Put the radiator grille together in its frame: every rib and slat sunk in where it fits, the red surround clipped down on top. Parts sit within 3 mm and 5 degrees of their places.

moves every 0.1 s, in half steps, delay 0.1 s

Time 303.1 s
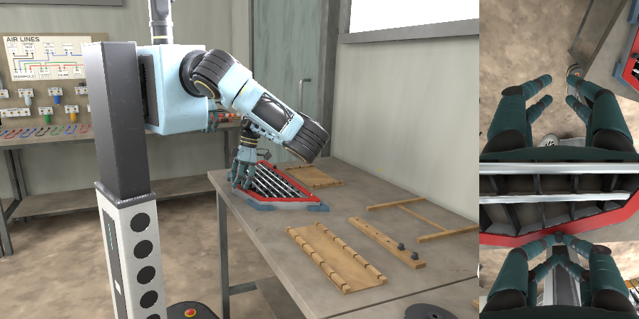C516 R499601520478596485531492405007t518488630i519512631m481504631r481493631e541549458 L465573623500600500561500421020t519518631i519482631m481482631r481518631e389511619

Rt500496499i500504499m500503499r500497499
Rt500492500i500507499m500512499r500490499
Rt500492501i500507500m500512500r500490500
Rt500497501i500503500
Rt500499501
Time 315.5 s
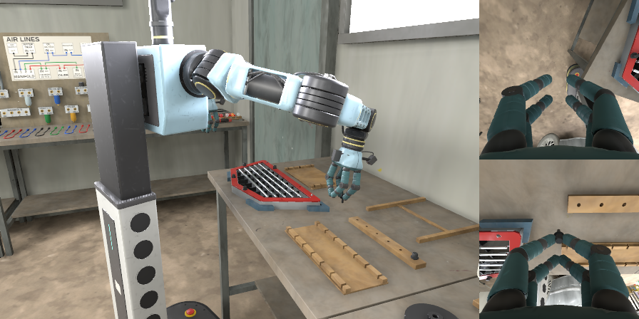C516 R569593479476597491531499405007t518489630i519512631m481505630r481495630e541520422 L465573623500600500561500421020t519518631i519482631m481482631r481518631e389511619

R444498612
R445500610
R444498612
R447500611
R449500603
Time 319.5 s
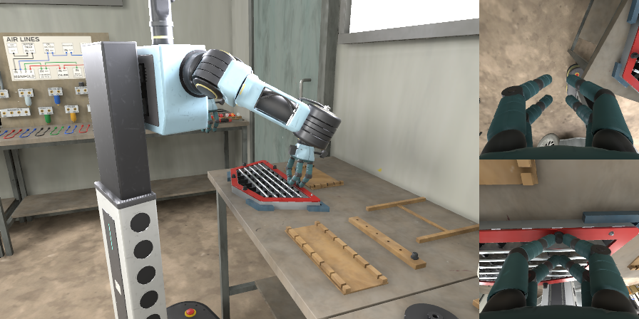C516 R547601524476596489531497405007t518489630i519512631m481505630r481495630e547539455 L465573623500600500561500421020t519518631i519482631m481482631r481518631e389511619

Rt500498500i500502500m500502500r500498500
Rt500496500i500504500m500504500r500496500
Rt500492500i500506500m500511500r500491500
Rt500491500i500507499r500490500
Rt500491501i500507500m500508501
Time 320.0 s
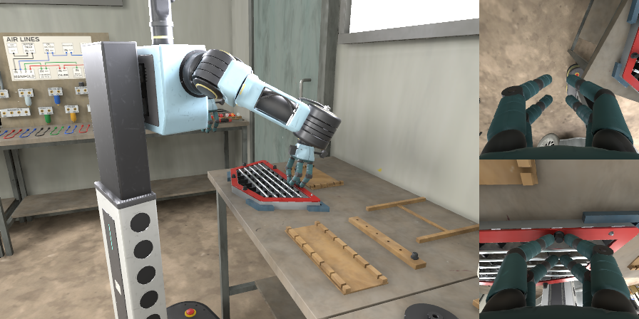C516 R547601524476596489531497405013t518486630i519515631m481509630r481491630e547539455 L465573623500600500561500421020t519518631i519482631m481482631r481518631e389511619

Rt500493501i500502500r500495501
R499492498i500499500m500503500
R500476498
R504470491t500501500m500501500
R510478476t500505500
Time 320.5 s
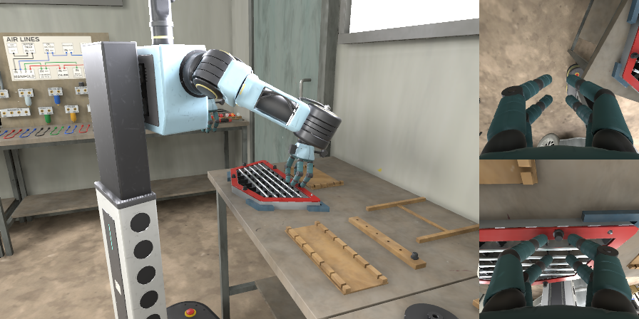C516 R547600524476596489531497405028t518475631i519520631m481519631r481481631e547539455 L465573623500600500561500421020t519518631i519482631m481482631r481518631e389511619

R509494471t500505500
R508508477
R503512488
Rt500501500
R498502500498500500500
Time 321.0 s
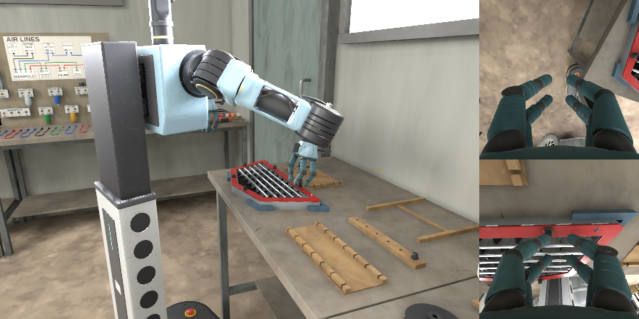C516 R549598520476597490531498405023t518480631i519519631m481519631r481481631e548537451 L465573623500600500561500421020t519518631i519482631m481482631r481518631e389511619

R497494505
R492492515
R490500522
R489512520
R493522511
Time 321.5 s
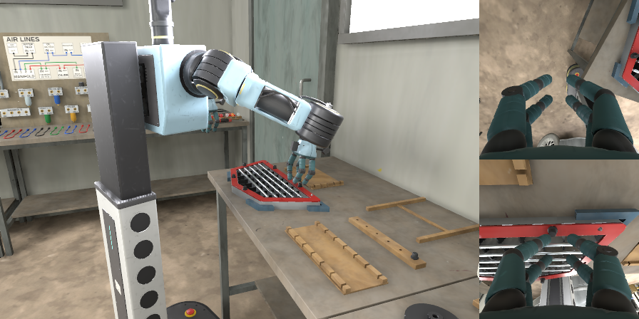C516 R548598523476596489531497405022t518481631i519519631m481519631r481481631e548538454 L465573623500600500561500421020t519518631i519482631m481482631r481518631e389511619

R497522503
hold
R499504498
hold
hold
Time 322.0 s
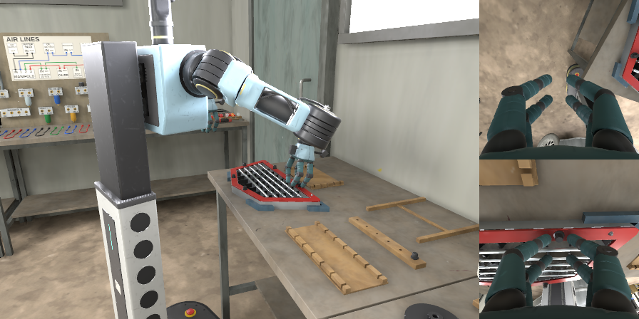C516 R547601524476596489531497405022t518481631i519519631m481519631r481481631e547539456 L465573623500600500561500421020t519518631i519482631m481482631r481518631e389511619

Rt500505500i500495500m500495500r500506500
hold
Rt500505500m500495500r500506500
Rt500505500i500495500m500495500r500506500
Rt500505500i500495500m500495500r500506500
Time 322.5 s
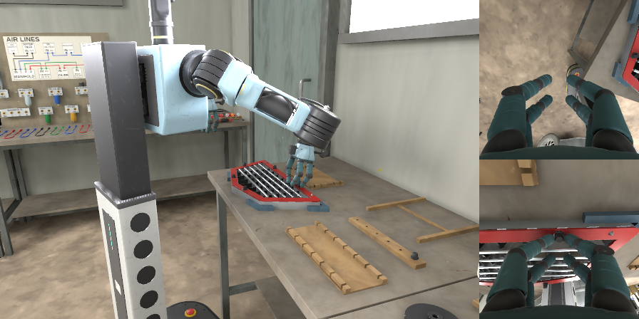C516 R547601524476597489531497405012t518486631i519515631m481514631r481487631e547539455 L465573623500600500561500421020t519518631i519482631m481482631r481518631e389511619

Rt500503500i500495500m500495500r500506500
Rt500499500i500501500m500495500r500506500
Rm500495500
Rt500501499i500498499r500501499
Rt500505498i500492497m500495497r500505497
Rt500507498i500489497m500493496r500509496
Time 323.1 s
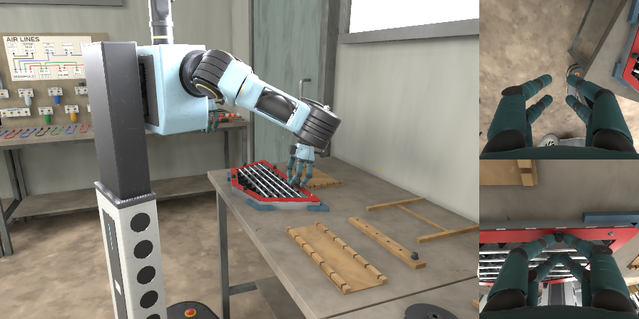C516 R547601524476597489531497405010t518487631i519514631m481507632r481493632e547539455 L465573623500600500561500421020t519518631i519482631m481482631r481518631e389511619

Ri500490497
hold
R500498498
R500496498
hold
Ri500492497m500494497r500506497
Rt500505498i500493497m500495498r500505497
R499498498i500492497r500506497
Rt500506498m500493497r500507497
Rt500503499i500496499m500497499r500503499
Rt500499500i500501500m500500499r500500501
Rt500498500i500502500m500502500r500498500
Rt500496500i500504500m500504500r500496500
Rt500492499i500508499m500510500r500487499
Rt500494500i500505500r500488500
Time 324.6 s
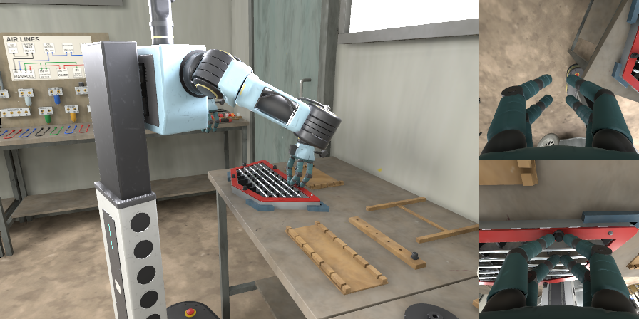C516 R547601524476596489531497405013t518485631i519515632m481510631r481493631e547539455 L465573623500600500561500421020t519518631i519482631m481482631r481518631e389511619

Rt500498500
hold
R501488496
R502466492
R511456470
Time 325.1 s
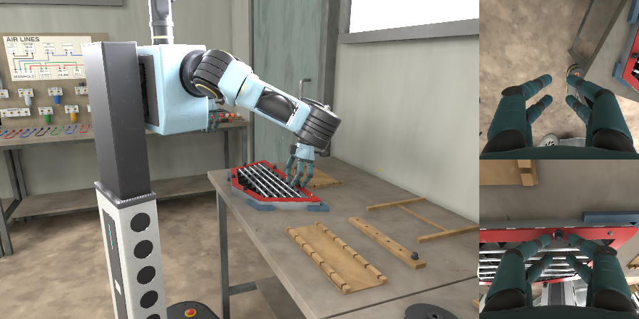C516 R548600524476596489531497405023t518481631i519520632m481518631r481481631e547539455 L465573623500600500561500421020t519518631i519482631m481482631r481518631e389511619

R528466435
R542484403
R549494388502500500500
R550498387
R550500387
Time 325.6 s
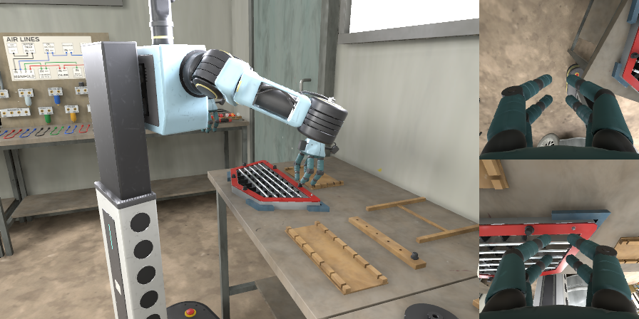C516 R554594509476597490531497405022t518481631i519520632m481519631r481481631e547532442 L465573623500600500561500421020t519518631i519482631m481482631r481518631e389511619

R550500387
R550500385
R550498387500500500500
R550498387
R550498387
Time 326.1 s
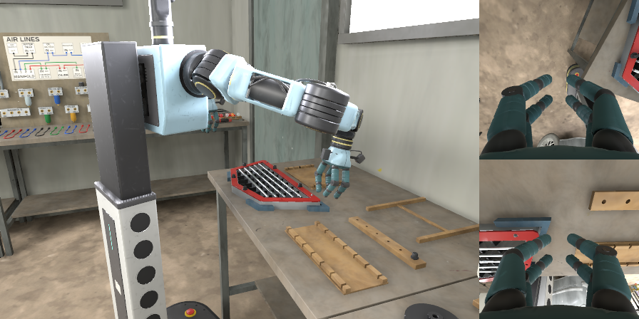C516 R566594484476597490531498405022t518481631i519520632m481519631r481481631e542523425 L465573623500600500561500421020t519518631i519482631m481482631r481518631e389511619

R550500387500500500500
R550500385
R550498387500500500500
R550498387
R550498387
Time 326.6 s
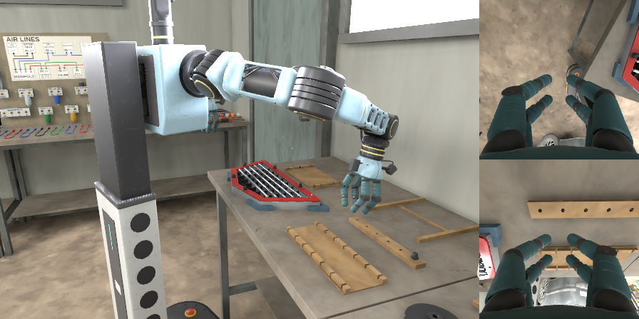C516 R578594458476597491531499405022t518481631i519520632m481519631r481481631e537515416 L465573623500600500561500421020t519518631i519482631m481482631r481518631e389511619

R550498387500500500500
R549500388
R547502392
R543504399
R534512420
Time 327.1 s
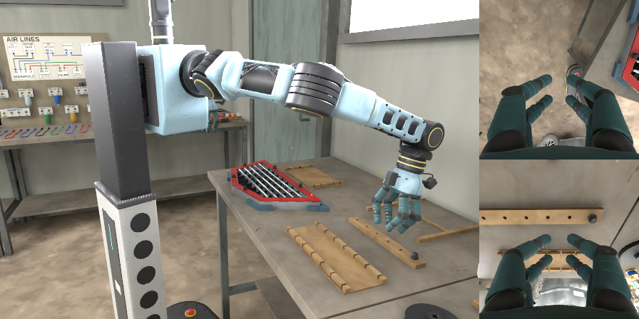C516 R590594432475596492531500405022t518481631i519520632m481519631r481481631e536514415 L465573623500600500561500421020t519518631i519482631m481482631r481518631e389511619

R523520446
R511522470
hold
hold
R498500501500498498500
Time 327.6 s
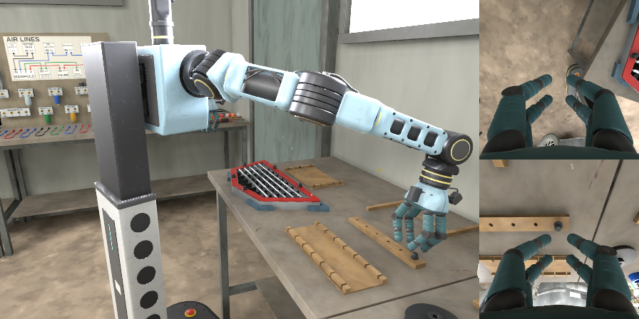C516 R596598419475596492531500405022t518481631i519520632m481519631r481481631e538518418 L466573623500600500561500421020t518518631i519482631m481482631r481518631e389511619

hold
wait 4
R498498501
hold
R498498501
hold
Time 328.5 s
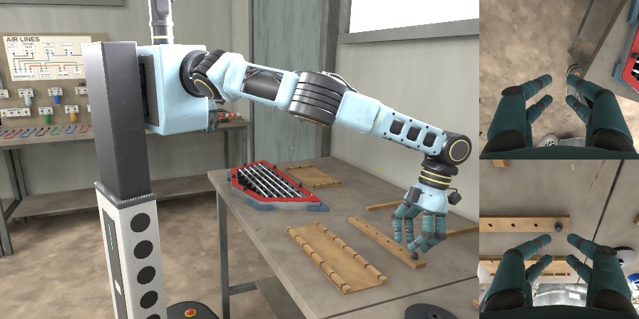C516 R596598420476597492532500405022t518481631i519520632m481519631r481481631e538518418 L465573623500600500561500421020t519518631i519482631m481482631r481518631e389511619

hold
R496514501
R496530501500502500500
R496538501
R496534501
R496520499
